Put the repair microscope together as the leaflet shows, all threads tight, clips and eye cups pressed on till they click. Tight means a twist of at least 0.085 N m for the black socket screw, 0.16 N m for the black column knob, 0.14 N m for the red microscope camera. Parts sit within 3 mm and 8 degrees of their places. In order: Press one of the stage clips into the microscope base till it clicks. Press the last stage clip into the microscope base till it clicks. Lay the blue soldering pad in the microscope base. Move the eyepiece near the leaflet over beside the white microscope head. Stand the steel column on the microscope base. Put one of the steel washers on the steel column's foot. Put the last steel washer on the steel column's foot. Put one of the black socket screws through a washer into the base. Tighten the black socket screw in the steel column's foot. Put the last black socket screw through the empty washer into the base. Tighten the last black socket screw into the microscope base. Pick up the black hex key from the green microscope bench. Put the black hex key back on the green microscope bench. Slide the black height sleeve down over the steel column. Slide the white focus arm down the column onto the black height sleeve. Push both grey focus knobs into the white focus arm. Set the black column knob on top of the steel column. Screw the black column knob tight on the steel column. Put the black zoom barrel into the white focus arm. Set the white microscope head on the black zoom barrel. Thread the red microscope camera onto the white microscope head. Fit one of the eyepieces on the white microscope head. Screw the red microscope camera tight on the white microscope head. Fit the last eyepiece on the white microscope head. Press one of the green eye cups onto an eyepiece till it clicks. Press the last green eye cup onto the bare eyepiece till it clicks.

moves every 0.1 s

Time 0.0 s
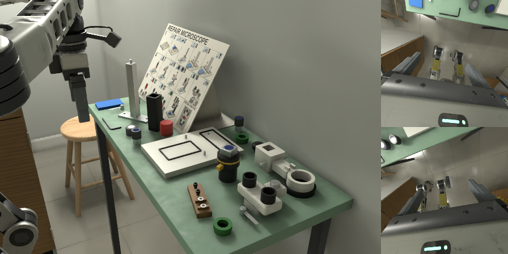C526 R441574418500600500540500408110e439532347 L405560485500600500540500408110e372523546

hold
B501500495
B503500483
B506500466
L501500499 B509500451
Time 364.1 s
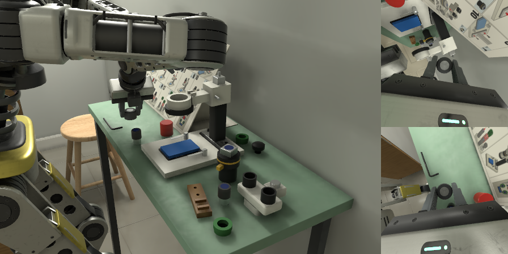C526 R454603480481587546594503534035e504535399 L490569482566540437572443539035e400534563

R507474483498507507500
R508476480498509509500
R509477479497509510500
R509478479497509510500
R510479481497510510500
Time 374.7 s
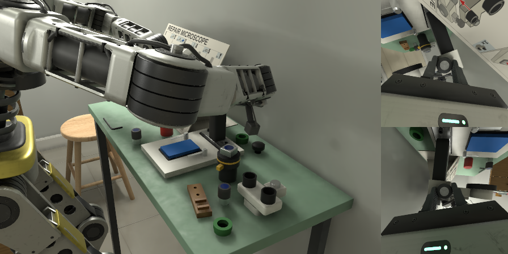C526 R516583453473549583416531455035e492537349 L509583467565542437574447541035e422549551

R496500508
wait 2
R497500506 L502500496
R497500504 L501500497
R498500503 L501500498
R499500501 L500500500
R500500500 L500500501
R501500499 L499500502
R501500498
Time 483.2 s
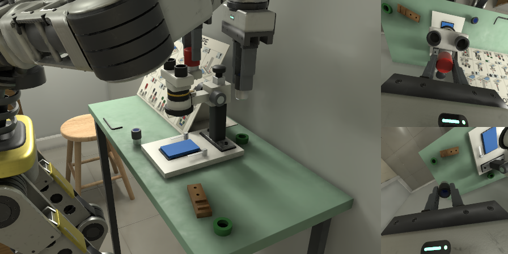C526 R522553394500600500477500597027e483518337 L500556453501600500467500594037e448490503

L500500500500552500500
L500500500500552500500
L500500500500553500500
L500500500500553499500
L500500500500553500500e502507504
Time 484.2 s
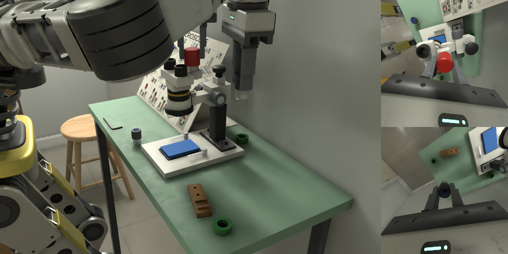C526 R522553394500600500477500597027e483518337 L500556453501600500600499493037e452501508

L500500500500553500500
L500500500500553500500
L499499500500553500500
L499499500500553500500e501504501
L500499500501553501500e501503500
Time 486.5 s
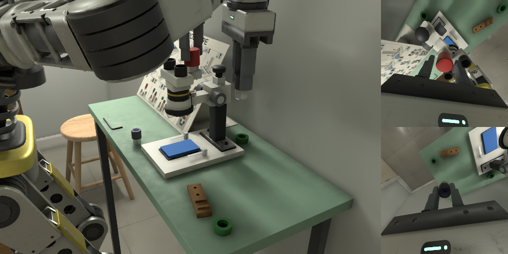C526 R522553394500600500476500597027e483518337 L500556453502600500449501414048e455508510

L500500500500495501500
L499500500500487501500
L499500500500475500500
L500500500500462500500
L500500501499454500500
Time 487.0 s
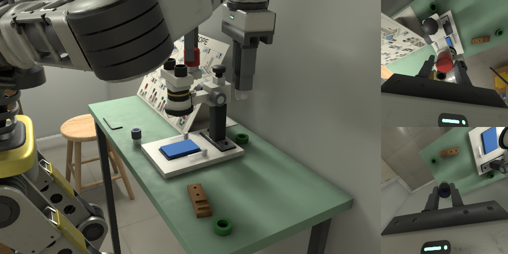C526 R522553394500600500477500597027e483518337 L499556453501600500492500400048e455507509

L500500500499451500500
L500500500500451500500e497491499
L500500500500451500500
L500500500499451500500
L500500500499451500500
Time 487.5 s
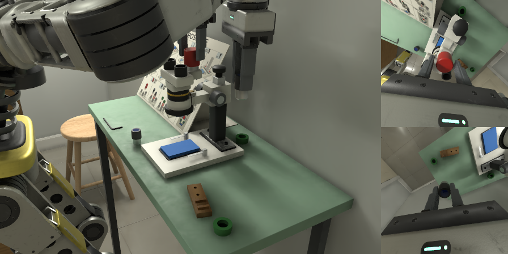C526 R522553394500600500477500597027e483518337 L499556453501600500575499434048e453504509

L500500500500451500500
L500500500500451500500
L500500500499451500500
L500500500499451500500
L500500500500450500500e496489497
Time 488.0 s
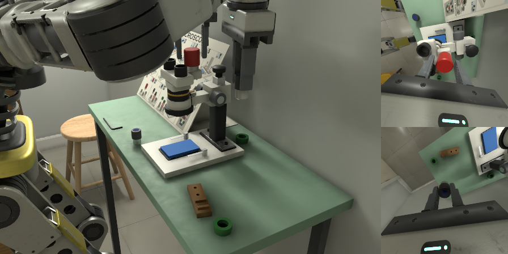C526 R522553394500600500476500597027e483518337 L499556453500600500598500520048e452501509

L500500500500451500500
L500500500500451500500
L500500500499451500500
L500499500499451500500
L500499500500451500500
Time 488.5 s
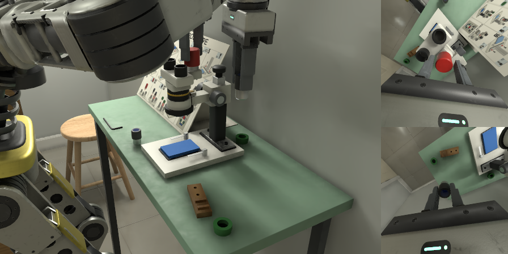C526 R522553394500600500476500597027e483518337 L499556453501600499543500590048e451496507

L500500500500451500500
L500500500500451500500e495488494
L500500500499457500500
L500500499500469500500
L500500500500482500500
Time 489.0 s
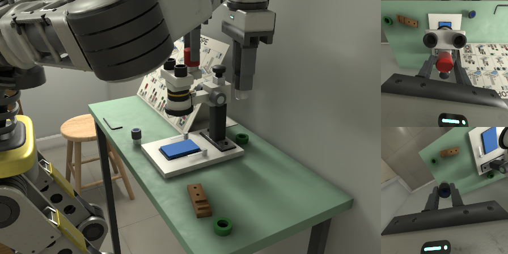C526 R522553394500600500477500597027e483518337 L499556453501600500470500595048e449491504

L500500500500492500500
hold
hold
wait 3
L500501500
hold
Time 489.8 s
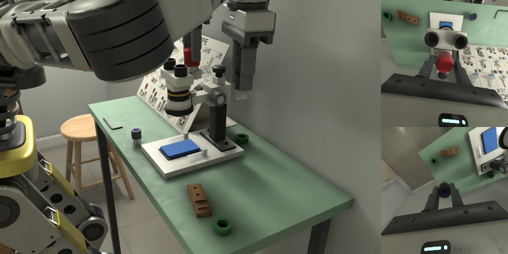C526 R522553394500600500477500597027e483518337 L499556453501600500466501594048e449490504

hold
hold
L500500500500500500460
L500500500500500500460
L500500500500500500460
L500500500500500500490
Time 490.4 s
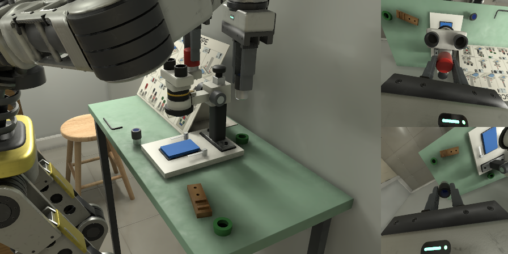C526 R522553394500600500477500597027e483518337 L499556453501600500466500594037e449491504

L500500500500504500490
L500500500500512500490
L500500500500524500500
L500500500500537500500
L500500500500544500500
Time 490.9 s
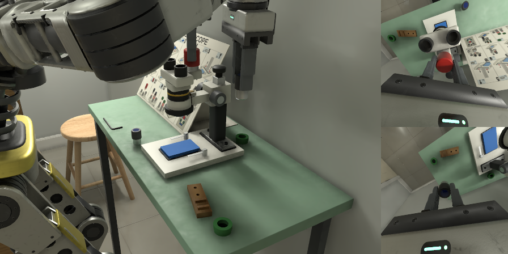C526 R522553394500600500477500597027e483518337 L499556453501600500509500600037e450493505

L500500500500546500500
L500500500500547500500
L500500500500547500500
L500500500500547500500e502505503
L500500500500547500500
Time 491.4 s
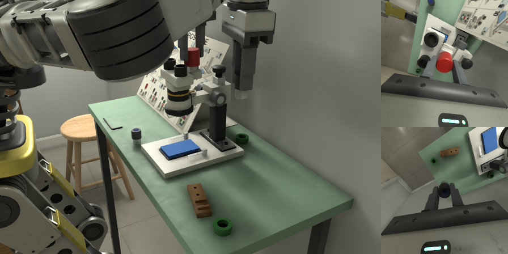C526 R522553394500600500476500597027e483517337 L499556453501600500583499556037e452497507

L500500500500547500500
L500500500500547500500
L500500500500541500500
L500500500500529500500
L500500500500517500500
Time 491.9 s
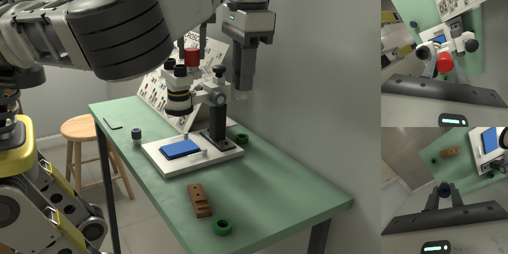C526 R522553394500600500477500597027e483517337 L500556453501600500599499489037e453501508

L499500500500508500500
hold
hold
L500500501500504500500
L500500501500507500500
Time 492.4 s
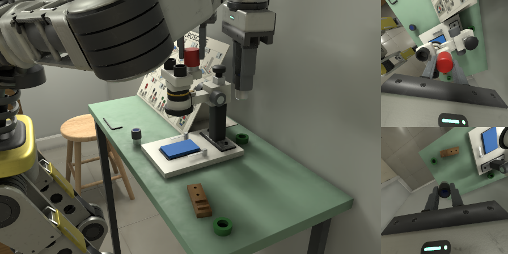C526 R522553394500600500477500597027e483517337 L499556453501600500598499482037e453501509

L500500501500508500500
L499500500500508500500
hold
hold
L500500500500499501500
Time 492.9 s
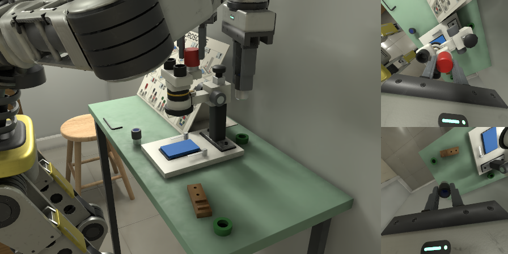C526 R522553394500600500477500597027e483517337 L499556453501600500597499475037e453502509

L500500500500498501500
L500500500500496500500
L499499500500496500500
hold
L500500500499499500500
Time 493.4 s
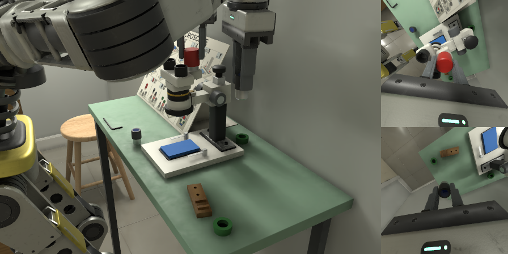C526 R522553394500600500477500597027e483517337 L499556453501600501598499479037e453502508

hold
hold
L500500500500500500515
hold
hold
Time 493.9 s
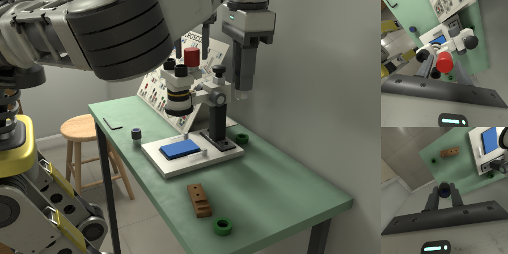C526 R522553394500600500477500597027e483517337 L499556453501600500598499479052e453502509

hold
L500498500
L500492500
L500485500
L500482499
L500482499
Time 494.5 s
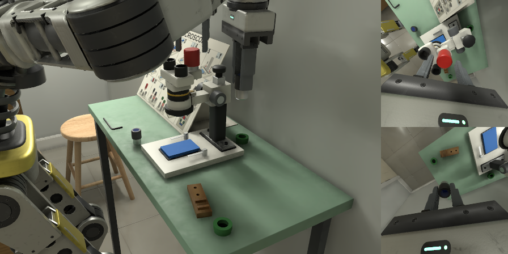C526 R522553394500600500477500597027e483517337 L499551453501600500598499480052e452500508

L500489500
hold
hold
L497500503500501500492
L493500506500503500500
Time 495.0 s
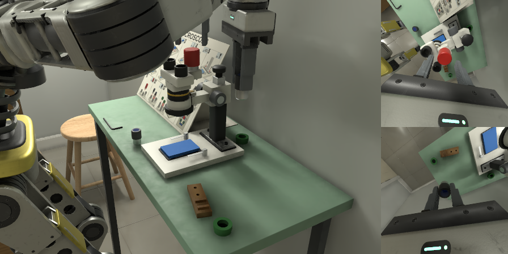C526 R522553394500600500477500597027e483517337 L499548454501600500598499479044e452498508

L486499510500505500500
L479499514500508500500
R498499503 L474499519500510500500
R496498506500499500500 L471500520500512501500e484497530
R493496511500498500500 L470505518500513501500e485499527
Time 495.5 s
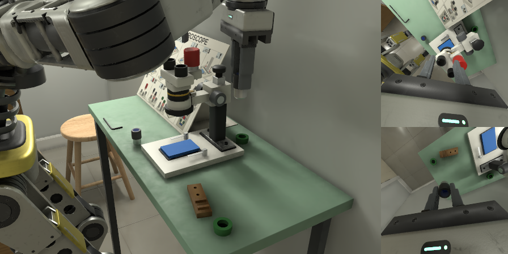C526 R521553396500600500476500597027e483517337 L487548462501600500593499464044e446497521

R490495516500497500500 L470511513500513501500
R487494520500497500500 L471517509500513501500
R485493523500497500500 L471521506500514501500
R485492524500496500500 L472524504500515501500
R485493524500496500500 L474526503500514500500
